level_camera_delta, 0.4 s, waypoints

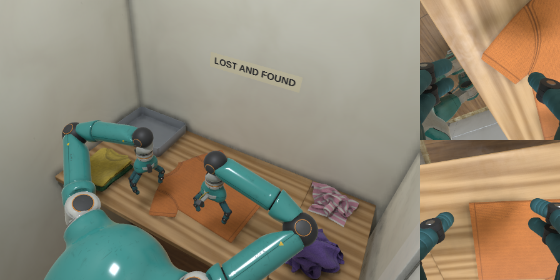R 41 895 712, 0 100 0, -81 0 58, 83, tips 0 -49 146, 12 51 147, -12 51 147. L -205 939 877, 0 100 0, 85 0 52, 82, tips 0 51 146, 12 -48 147, -12 -48 147. Base. Camera 1885, 2 63 78, 100 -4 0

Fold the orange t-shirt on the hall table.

R519533508500500500478t500513499i500485499m500485499 L517521495500468499484t500491500i500508500m500508500 B500500500
